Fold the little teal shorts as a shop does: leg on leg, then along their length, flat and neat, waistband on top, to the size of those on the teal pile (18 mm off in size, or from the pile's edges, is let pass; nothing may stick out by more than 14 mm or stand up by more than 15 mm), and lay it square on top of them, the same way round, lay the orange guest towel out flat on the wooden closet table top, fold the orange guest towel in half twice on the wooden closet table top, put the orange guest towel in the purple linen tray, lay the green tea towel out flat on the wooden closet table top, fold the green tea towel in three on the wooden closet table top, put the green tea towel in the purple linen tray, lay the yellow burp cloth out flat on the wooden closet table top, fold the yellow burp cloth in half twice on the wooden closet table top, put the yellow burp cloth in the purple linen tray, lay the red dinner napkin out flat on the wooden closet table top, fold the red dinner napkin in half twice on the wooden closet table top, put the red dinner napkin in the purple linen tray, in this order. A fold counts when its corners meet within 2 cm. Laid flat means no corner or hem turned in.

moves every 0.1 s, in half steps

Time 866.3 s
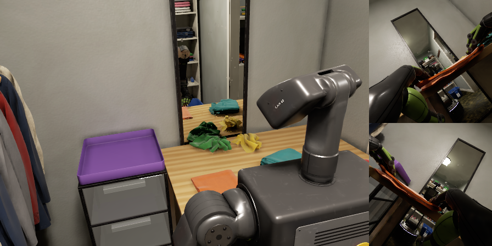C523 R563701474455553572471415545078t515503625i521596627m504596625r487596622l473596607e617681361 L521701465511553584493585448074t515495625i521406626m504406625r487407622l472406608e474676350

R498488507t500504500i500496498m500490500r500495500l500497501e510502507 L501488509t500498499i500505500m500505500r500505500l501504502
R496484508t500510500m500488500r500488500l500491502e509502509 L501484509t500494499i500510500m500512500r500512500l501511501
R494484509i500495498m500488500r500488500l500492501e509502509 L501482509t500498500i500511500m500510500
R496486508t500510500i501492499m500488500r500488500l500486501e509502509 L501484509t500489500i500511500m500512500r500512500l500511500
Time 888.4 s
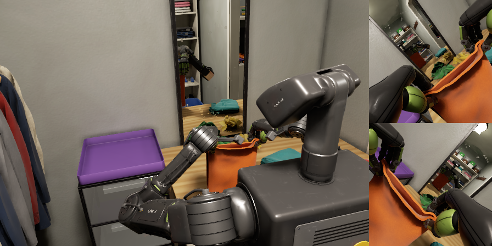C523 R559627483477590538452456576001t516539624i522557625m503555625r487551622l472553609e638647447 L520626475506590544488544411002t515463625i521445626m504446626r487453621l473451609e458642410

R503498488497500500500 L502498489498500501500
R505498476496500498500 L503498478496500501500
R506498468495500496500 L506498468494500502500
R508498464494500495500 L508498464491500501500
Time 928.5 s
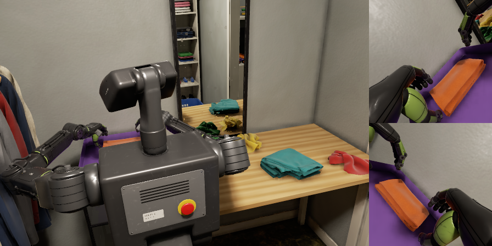C523 R441649561474590535446456572060t515509624i521584625m504584625r487585622l473587609e533641495 L392649553510590543480544413060t515491624i521416625m504416625r488415622l473413609e362623439

B498474497
B497464496
R512496499 B497455494
B496448493
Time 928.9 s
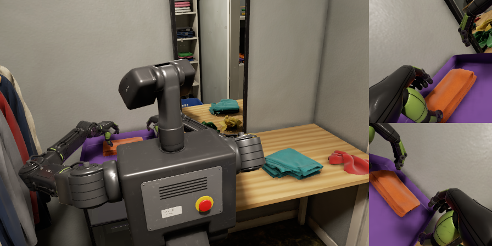C523 R457649565474590535447456572060t515509624i521584625m504584625r487585622l473587609e549641497 L409649558510590543479544413060t515491624i521416625m504416625r488415622l473413609e376623444

B496442493
B496437493
B496435492
B495434492
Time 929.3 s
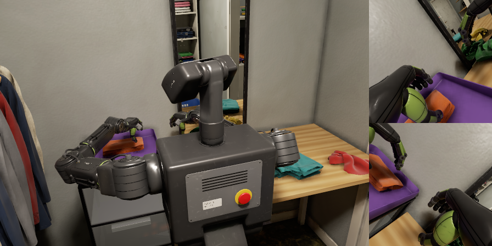C523 R487649571475590536448456574060t515509624i521584625m504584625r487585622l473587609e576641501 L438649565511590543477544413060t515491624i521416625m504416625r488415622l473413609e403623451

B495435492
B495438492
B496444493
B497450494
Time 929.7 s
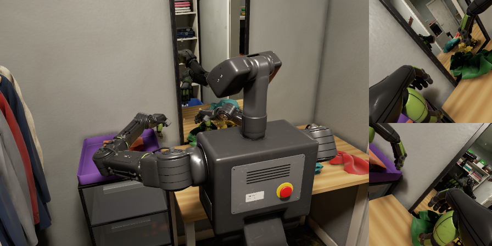C523 R518649576475590536450456575060t515509624i521584625m504584625r487585622l473587609e604641505 L469649571512590543475544414060t515491624i521416625m504416625r488415622l473413609e430623458

B497457495
B497466495
B498476497
B499487498
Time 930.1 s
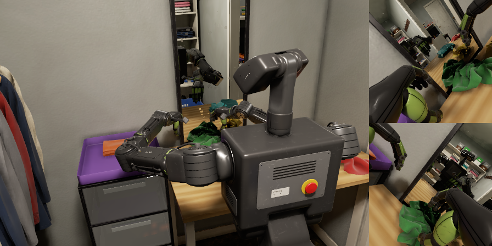C523 R536649579475590537451456575060t515509624i521584625m504584625r487585622l473587609e622641506 L487649575512590542474544414060t515491624i521416625m504416625r488415622l473413609e447623463

hold
hold
hold
hold
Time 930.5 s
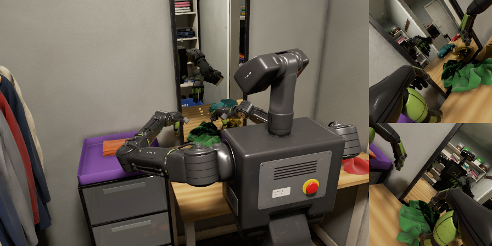C523 R535649579476590537451456575060t515509624i521584625m504584625r487585622l473587609e622641506 L486649575513590542474544414060t515491624i521416625m504416625r488415622l473413609e447623463

hold
R505520511500498500500 L501494484500502500500
R502544523i500501500m500501500l500501500 L490492470502504499500
R499570536497496500500 L481488454503506500500
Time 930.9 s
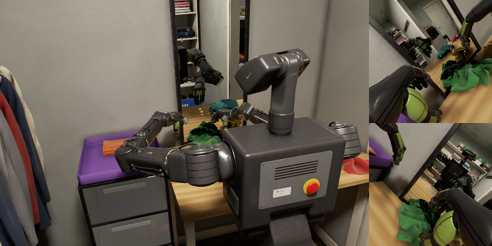C523 R536654582476590536450457575060t515509624i521584625m504584625r487585622l473587609e621642506 L486648572513590543473545415060t515491624i521416625m504416625r488415622l473413609e445623460

R500582544497494500500r500501500 L480484445502508499500
R505584544499494498500 L480484443502510499500
R505574534499494498500 L484486445502510499500
R505560521499496498500 L488488449502510499500
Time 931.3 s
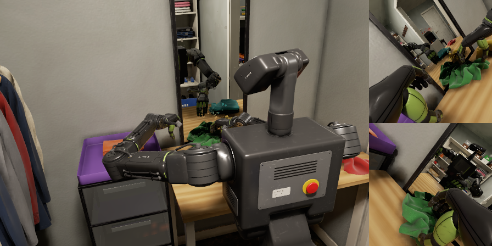C523 R536671591476591533446459574060t515509624i521585625m504585625r487586622l473588609e617644505 L481646560516589543468546417060t515491624i521416625m504416625r488415622l473413609e438622449

R504550509500498500500 L492488451503510498500
R502546503500498500500 L492490451502510499500
R500544503 L492490449502508499500
R500536503 L492490449502508499500
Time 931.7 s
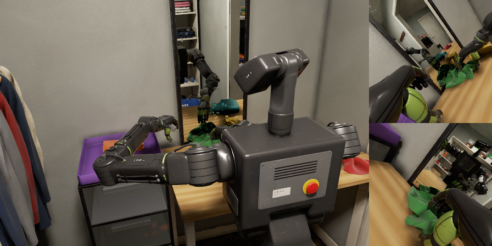C523 R535682592475591532445460573061t515509624i521585625m504585625r487586622l473588609e614645504 L479644550520588544463548421060t515491624i521416625m504416625r488415622l473413609e433621440

R500532500 L493492453502508499500
R502526499 L496492464502508499500
R500520497t500501500i499499500r500496500l500496500 L499496471502508499500
R502510499t501506500i499497500m501499500r500493500l500493500 L500496483502508499500
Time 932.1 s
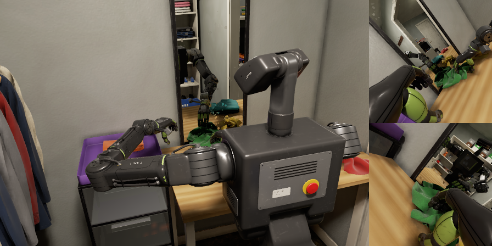C523 R535688593475591532445459573060t514509624i521584625m504585625r487585622l473587609e611647503 L477643542523587544459550424060t515491624i521416625m504416625r488415622l473413609e431620432

R502506499t501502500m500497500r500498500l500498500 L501496492
Rt501507500i500496500m500498500r500496500l500497500 L503498498
Rt500499500i501500500m500498500r500502500l500502500
Rt500498500
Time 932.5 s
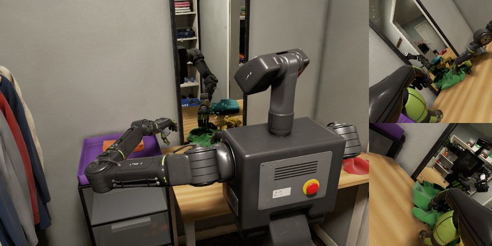C523 R535689593475591532445459573052t515515624i521581625m504583625r487580622l473582609e611647503 L477643541525587544457550425060t515491624i521416625m504416625r488415622l473413609e431620431

Rt500503500i500495500m500495500r500496500l500496500
Ri500495500r500495500l500496500
Ri500495500m500495500l500496500
Rt500502500i500499500m500499500r500495500l500496500
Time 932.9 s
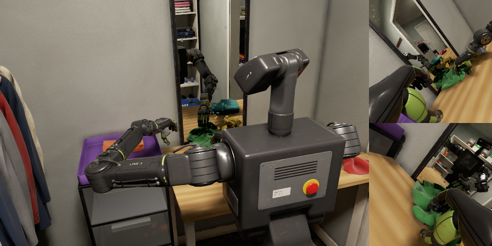C523 R535689593475591532445459573045t515517624i521577625m504578625r487577622l473579609e611647503 L478643541525587544457550425060t515491624i521416625m504416625r488415622l473413609e431620431

Rt500507500i500497500m500498500l500495500
R503498498t501513498i499493499m500497499r500496500
Rm500496499l500497500
Rt501512497i500492499m500494499r500496500l500496500
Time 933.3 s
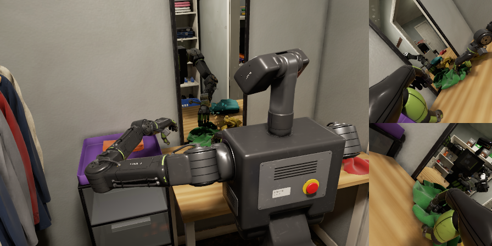C523 R535689593476591532445459573029t516528623i520571624m504575624r487572622l473574609e611647503 L477643541525587544457550425060t515491624i521416625m504416625r488415622l473413609e431620431

Rt499495502i501499501m500497501r500498500l500498500
Rm500497501
Rt499497501i500501500m500500501r500497500l500497500
Rt500497500i500501500m500498500r500501500l500500499
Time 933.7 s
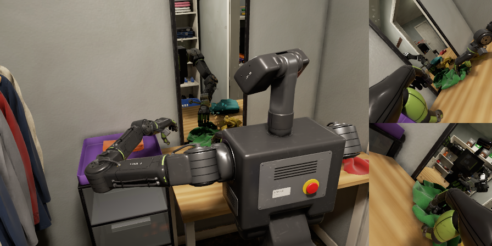C523 R535689593475591532445459573029t515526624i521569625m504571625r487569622l473571609e611647503 L477643541525587544457550425060t515491624i521416625m504416625r488415622l473413609e431620431

Rt500504500i500496500m500495500r500495500l500495500
Ri500497501r500495500l500496500
Ri500496500m500495500
Ri500499500m500499500r500496500l500496500
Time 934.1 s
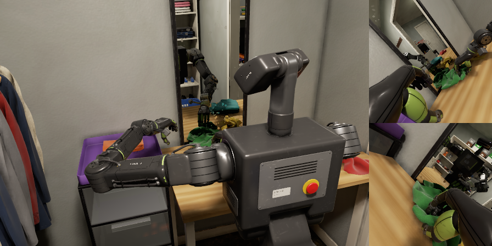C523 R535689593475591532445459573022t515529624i521566625m504566625r487564622l473567609e611647503 L477643541525587544457550425060t515491624i521416625m504416625r488415622l473413609e431620431

Rt501508498i500495499m500497499r500496500l500496500
Rt501515496i499492498m500496499l500496500
Rt501515495i499492497m500495498
Rt501511497i500494498m500496499r500498500l500498500
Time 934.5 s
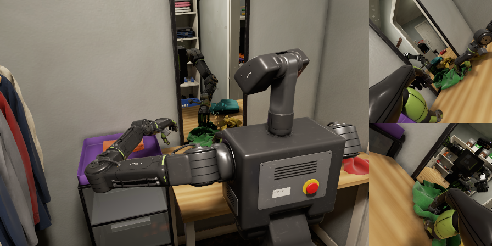C523 R535689593475591532445459573003t516542621i520558623m504562624r487561622l473562609e611647503 L477643541525587544457550425060t515491624i521416625m504416625r488415622l473413609e431620431

Rm500497499r500498500l500498500
hold
Rt500504499i500496500m500498500r500498500l500498500
Ri499495499m500498500r500498500l500498500
Rt500505498m500498500r500497500l500498500
Rt501506498i499494499m500497500l500498500
Rt501506498
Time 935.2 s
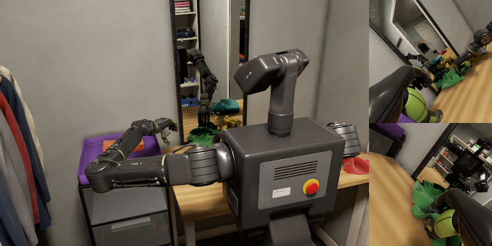C523 R535689593475591532445459573000t516543621i520557624m504558624r487556622l473558609e611647503 L477643541525587544457550425060t515491624i521416625m504416625r488415622l473413609e431620431

Ri500494498r500498500
Rt501508497i500493497m500497499r500498500l500498500
Ri500493498r500498500
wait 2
R502498496t501509497r500499500l500499500 L506496498
hold
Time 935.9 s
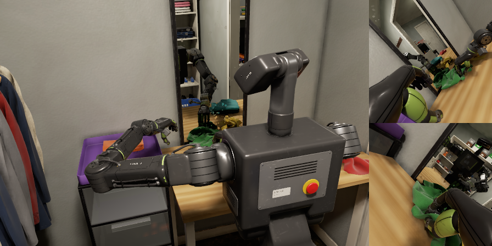C523 R535689593475591532445459573000t516543622i521557625m504556624r487554622l473556609e611647503 L478643541525587544457550425060t515491624i521416625m504416625r488415622l473413609e431620431

hold
R503496498i500492497m500497499r500499500
Rt501509496
Rl500499500
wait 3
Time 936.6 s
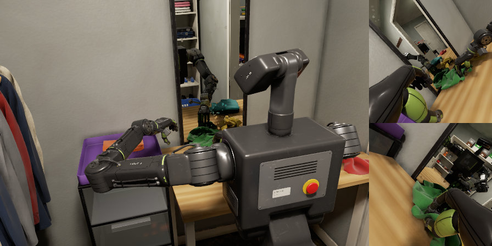C523 R535689593475591532445459573000t516543622i521557625m504555624r487553622l473554609e611647503 L478643541525587544457550425060t515491624i521416625m504416625r488415622l473413609e431620431

R502486493
R501472487
R499456478
R497446472e524496502
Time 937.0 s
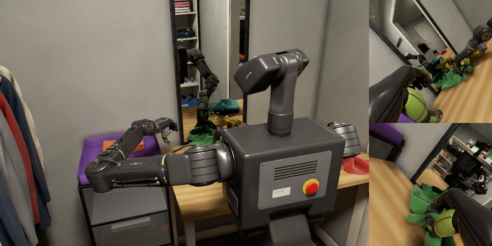C523 R535683589475591532445459573000t516543622i521557625m504555624r487553622l473554609e614648503 L478643541525587544457550425060t515491624i521416625m504416625r488415622l473413609e431620431

R498438470m501498500
R496434468
R496432468501500502500
R497430465502498503500t500510497
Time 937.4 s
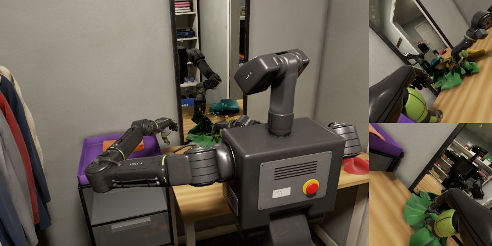C523 R534669583475591533445458573000t516543622i521557625m504555624r487553622l473554609e619647503 L478643541525587544457550425060t515491624i521416625m504416625r488415622l473413609e431620431

R496424461505498504500
R494420458506498505500i499492497r500499500
R494418458508496507500t500510496i499491497m500497499l500499500
R497418458508496507500i499490497
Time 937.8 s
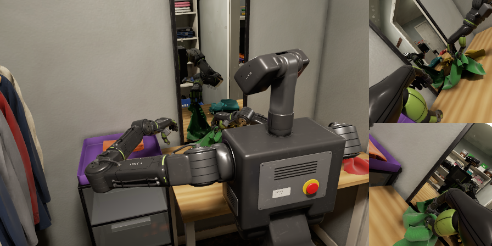C523 R532652574470588537446452569000t516544622i521558625m504555625r487552622l473554609e623646504 L478643541525587544457550425060t515491624i521416625m504416625r488415622l473413609e431620431

R497416458506496505500e510480510
R497414458506498505500t500511496r500499500e507476512
R495414459506498505500
R496412461508496507500
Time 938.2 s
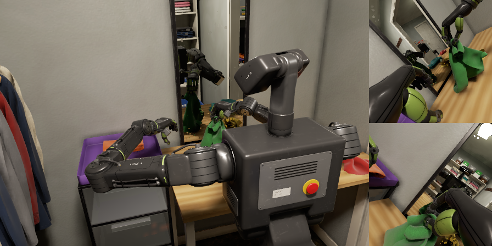C523 R531634566466585541447447566000t516543623i521557626m504555625r487551622l473553609e624642506 L478643541525587544457550425060t515491624i521416625m504416625r488415622l473413609e431620432

R497412462508496507500i499490496m500496498l500499500
R500412466506498505500
R501412464506498505500
R502414466508498507500
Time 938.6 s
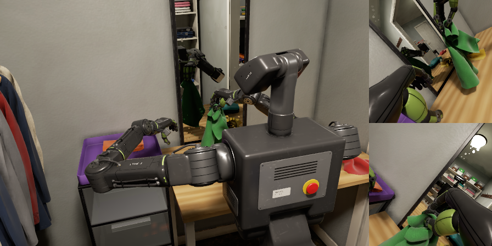C523 R530615559462581545448441562000t516544623i521558626m504555625r487551622l473552609e623636509 L478643541525587544457550425060t515491624i521416625m504416625r488415622l473413609e431620432

R506414468508498507500
R506412468508498507500
R506410471508498507500e493456515
R504410472508498507500e493452515
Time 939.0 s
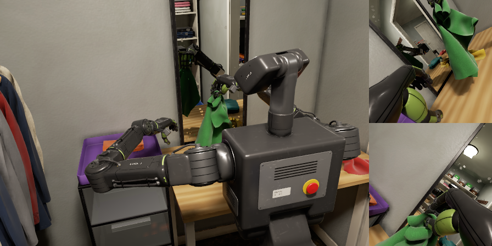C523 R530597553457576549450435557000t516544623i521558626m504555625r487551622l473552609e621628511 L478642541525587544457550425060t515491624i521416625m504416625r488415622l473413609e431620432

R507408472508498507500
R506410474508498507500
R505426479506498505500
R504448485505498504500
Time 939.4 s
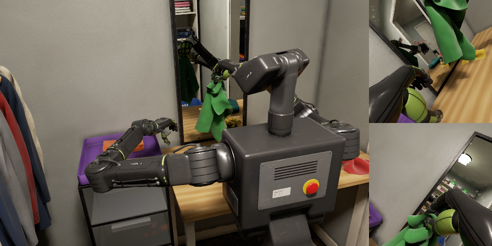C523 R531580548453572552452430553000t516544623i521558626m504555625r487551622l473552609e619618514 L478643541525587544457550425060t515491624i521416625m504416625r488415622l473413609e431620432

R504472492
R505488496501500502500
hold
hold
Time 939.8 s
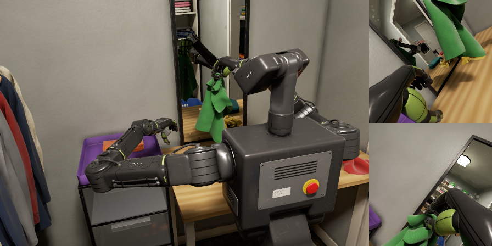C523 R531577548453571552453429553000t516544623i521558626m504555625r487551622l473552609e618616514 L478643541525587544457550425060t515491624i521416625m504416625r488415622l473413609e431620432

hold
hold
hold
hold
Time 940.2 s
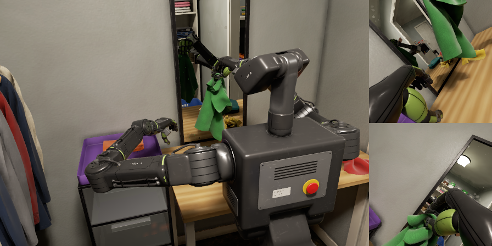C523 R531577548452571552453429553000t516544623i521558626m504555625r487551622l473552609e618616514 L478643541525587544457550425060t515491624i521416625m504416625r488415622l473413609e431620432

hold
hold
hold
hold
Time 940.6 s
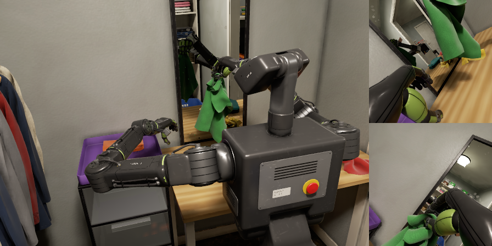C523 R531578548453571552453429553000t516544623i521558626m504555625r487551622l473552609e618616514 L478643541525587544457550425060t515491624i521416625m504416625r488415622l473413609e431620432

hold
hold
hold
hold
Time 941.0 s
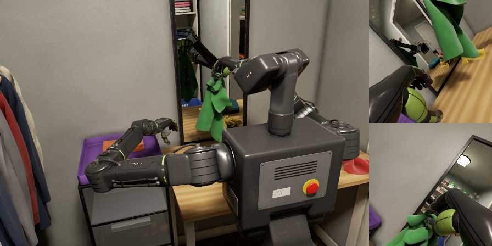C523 R531578548453571552453429553000t516544623i521558626m504555625r487551622l473552609e618616514 L478643541525587544457550425060t515491624i521416625m504416625r488415622l473413609e431620432

hold
hold
hold
hold
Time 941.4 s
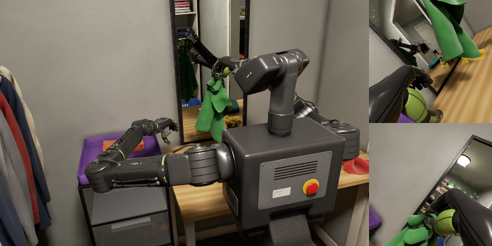C523 R531577548453571552453429553000t516544623i521558626m504555625r487551622l473552609e618616514 L478643541525587544457550425060t515491624i521416625m504416625r488415622l473413609e431620432

hold
hold
hold
hold
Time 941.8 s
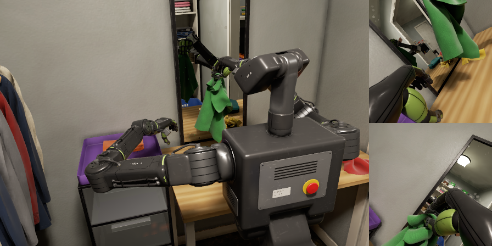C523 R531577548453571552453429553000t516544623i521558626m504555625r487551622l473552609e618616514 L478643541525587544457550425060t515491624i521416625m504416625r488415622l473413609e431620432

hold
hold
hold
hold
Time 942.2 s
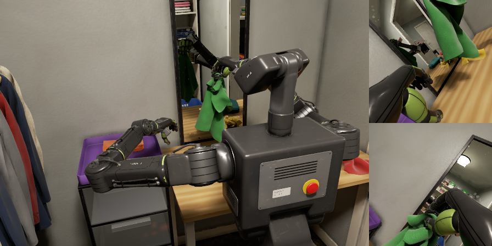C523 R531577548453571552453429553000t516544623i521558626m504555625r487551622l473552609e618616514 L478643541525587544457550425060t515491624i521416625m504416625r488415622l473413609e431620432

hold
hold
hold
hold
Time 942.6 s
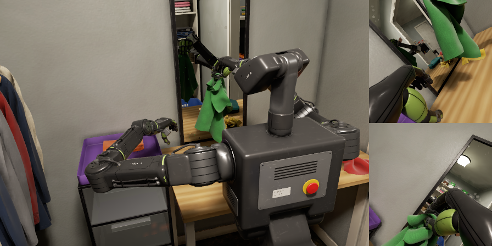C523 R531577548453571552453429553000t516544623i521558626m504555625r487551622l473552609e618616514 L478643541525587544457550425060t515491624i521416625m504416625r488415622l473413609e431620432

hold
hold
hold
hold
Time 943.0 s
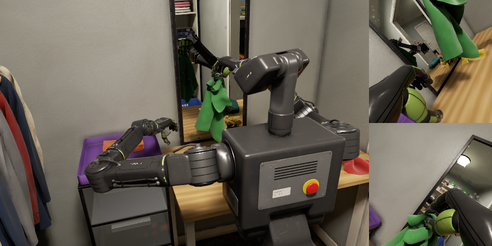C523 R531577548453571552453429553000t516544623i521558626m504555625r487551622l473552609e618616514 L478643541525587544457550425060t515491624i521416625m504416625r488415622l473413609e431620432

hold
hold
hold
hold
